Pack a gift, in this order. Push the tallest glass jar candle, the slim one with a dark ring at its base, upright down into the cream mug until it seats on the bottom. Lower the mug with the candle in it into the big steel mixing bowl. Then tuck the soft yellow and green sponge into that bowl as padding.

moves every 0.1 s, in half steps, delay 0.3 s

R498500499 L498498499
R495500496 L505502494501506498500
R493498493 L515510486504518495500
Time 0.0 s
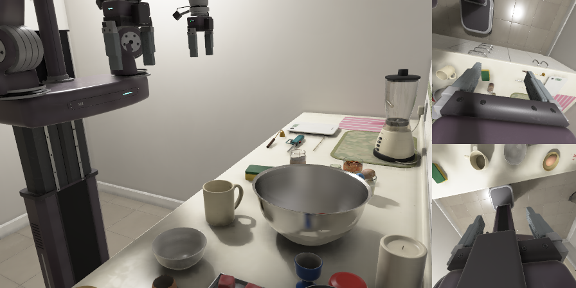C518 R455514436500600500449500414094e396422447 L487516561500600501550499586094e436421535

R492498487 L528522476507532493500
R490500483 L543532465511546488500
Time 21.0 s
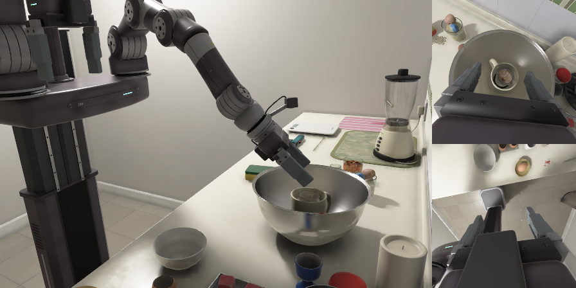C518 R435514402499600500449500414094e390422442 L551574426569570485480499402094e475493476

L475502610
L474508607503498500500
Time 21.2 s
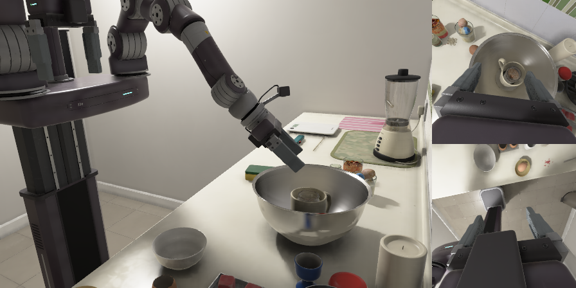C518 R435514402500600500449500414094e390422442 L548570436569570485480499402094e473485481

L472512606504496498500
L474516607506494499500e478496554
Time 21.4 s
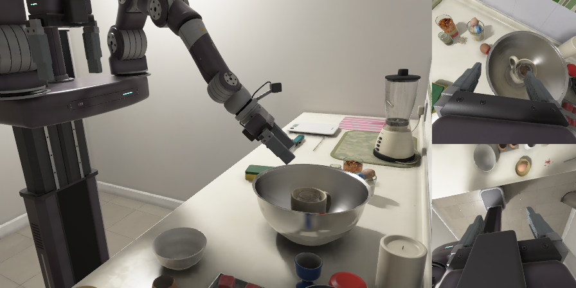C518 R435514402499600500449500414094e390422442 L545570447569570485479500402094e471481488

Re501500498 L475520606507494497500e491492543
L475526606507494497500e499494536
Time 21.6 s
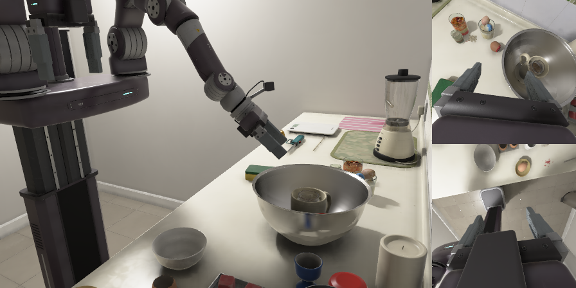C518 R435514402499600500449500414094e391422442 L542571460570570486480501402094e466480499

Re501498498 L476532604505492496500e506498529
Re500500500 L476532604506490495500e514500522
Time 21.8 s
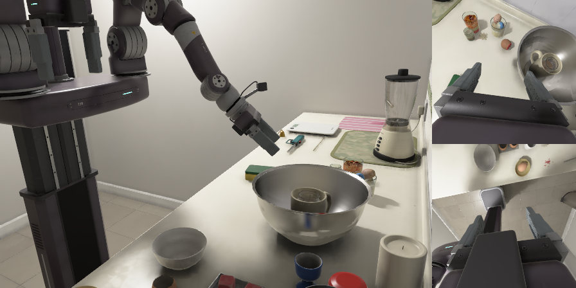C518 R435514402500600500449500414094e391422442 L540573469570570488481502402094e465479502

Re499504502 L473536602508490496500e521506518
L475542596508492496500e528516516
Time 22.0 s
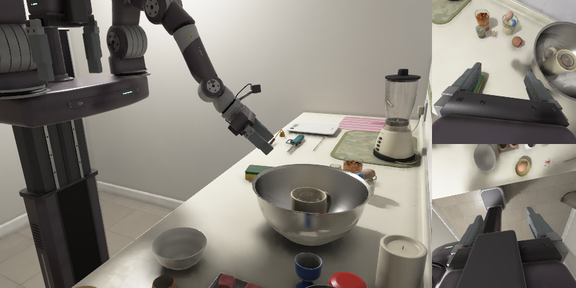C518 R435514402499600500449500414094e391422442 L538576479571569491483504402094e465479506

L479554584508492496500e539534511
L484572560505494496500e549556501
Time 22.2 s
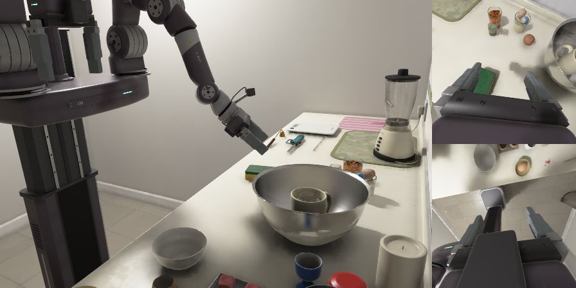C518 R435514402499600500449500414094e391421442 L535580490573568494486506401094e466479508

Re498504503 L489584536e541574498
L494578518
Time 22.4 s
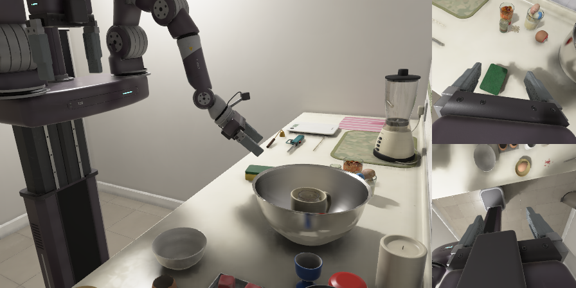C518 R435514402500600500449500414094e391422442 L533584499574567498489509401094e469480510

L496564509
L495548506
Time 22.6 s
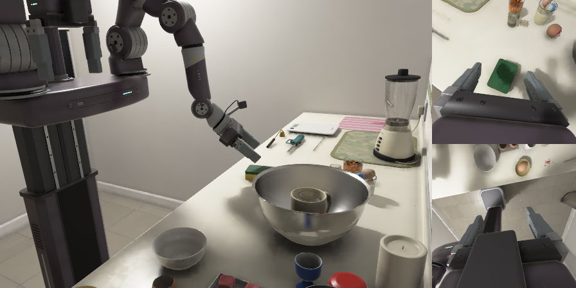C518 R435514402500600500449500414094e391422442 L532593505574567500491510401094e474485511

L495532504
L497516500
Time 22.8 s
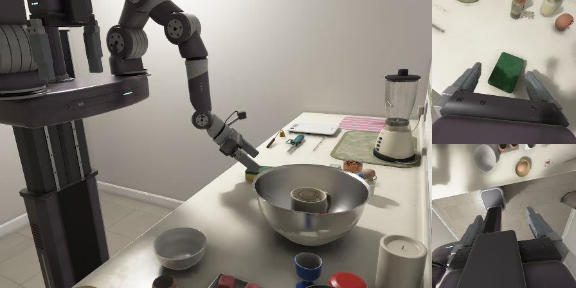C518 R435514402500600500449500414094e390422442 L532601506574567500491510401094e476493511

L497504500
hold
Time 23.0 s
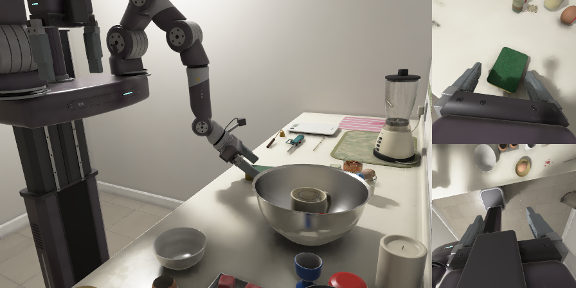C518 R435514402500600500449500414094e390422442 L532606507575567500491510401094e477499511

hold
hold
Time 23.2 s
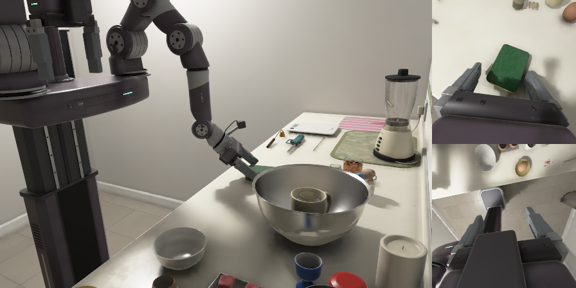C518 R435514402500600500449500414094e390422442 L532607506575567500491510401094e478501510

hold
L498498499
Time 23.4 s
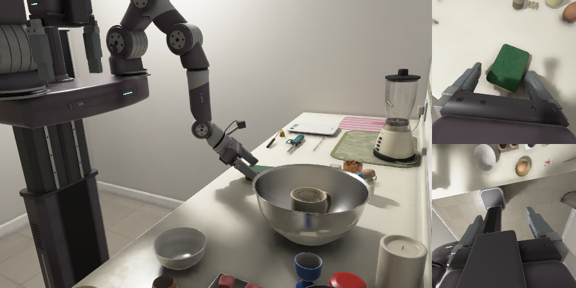C518 R435514402499600500449500414094e391422442 L532607506575567500491510401094e478501510

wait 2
L499498502500500500460
L499498502500500500460
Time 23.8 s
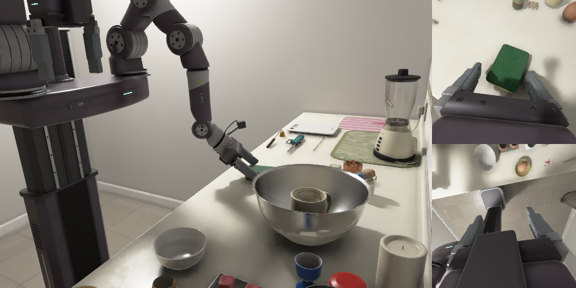C518 R435514402499600500449500414094e391422442 L532607506575567500491510401094e478501510

L497498500500500500460
L497500500500500500490
